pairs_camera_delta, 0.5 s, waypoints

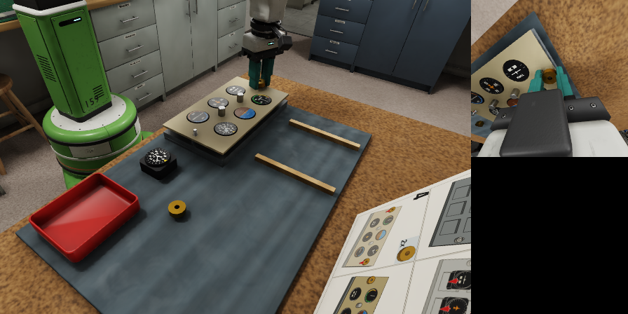R 63 -196 772, -4 75 66, 81 -36 46, 28. Camera 421, 4 -75 -66

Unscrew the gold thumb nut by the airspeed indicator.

position x=+0 y=+0 z=+0 rotation rx=+2.9 ry=-47.6 rz=-41.8 grip=-28
